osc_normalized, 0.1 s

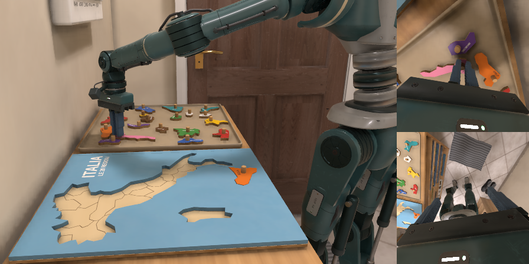R 332 -120 386, 0 0 -100, 0 -100 0, 110. L 445 565 30, 0 0 -100, 97 26 0, 10. Base. Camera -531 973 375, 77 -55 -32, -59 -81 0

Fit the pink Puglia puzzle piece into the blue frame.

[0.000, 0.000, 0.000, 0.000, 0.000, 0.000, -1.00, 0.000, 0.000, 0.053, 0.000, 0.000, 0.000, 1.00, 0.000, 0.000, 0.000]
